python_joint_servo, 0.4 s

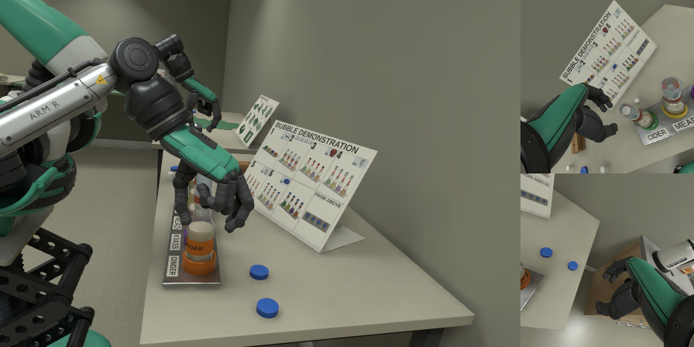R joints 122 96 -71 123 85 -91 37, 441 -400 1019, 0 0 -100, 98 -21 0, 47, tips 15 15 124, 24 78 125, 6 78 125, -10 40 66, -21 39 59. L joints 148 51 -94 120 94 -90 68, 466 124 1053, -3 3 -100, -100 0 3, 31, tips 15 -24 125, 24 -71 125, 6 -70 125, -10 -41 60, -22 -40 55. Torso joints 130. Base. Camera 385 -835 1231, 26 92 -30, 96 -24 12
right.servo_j([2.137, 1.681, -1.233, 2.145, 1.483, -1.590, 0.638])
right.gripper.move(0.047)
right.move_thumb(0.015, 0.015, 0.124)
right.move_index(0.024, 0.078, 0.125)
right.move_middle(0.006, 0.078, 0.125)
right.move_ring(-0.010, 0.040, 0.066)
right.move_little(-0.021, 0.039, 0.059)
left.servo_j([2.588, 0.887, -1.639, 2.090, 1.636, -1.576, 1.180])
left.gripper.move(0.031)
left.move_thumb(0.015, -0.024, 0.125)
left.move_index(0.024, -0.071, 0.125)
left.move_middle(0.006, -0.070, 0.125)
left.move_ring(-0.010, -0.041, 0.060)
left.move_little(-0.022, -0.040, 0.055)
torso.move(0.130)
base.move(0.000, 0.000, 0.000)

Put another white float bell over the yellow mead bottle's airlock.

right.servo_j([2.137, 1.682, -1.233, 2.145, 1.484, -1.590, 0.638])
right.gripper.move(0.048)
right.move_index(0.024, 0.079, 0.125)
right.move_middle(0.006, 0.079, 0.125)
left.servo_j([2.519, 1.245, -1.649, 2.226, 1.541, -1.550, 0.961])
left.gripper.move(0.032)
left.move_ring(-0.010, -0.041, 0.065)
left.move_little(-0.022, -0.040, 0.058)
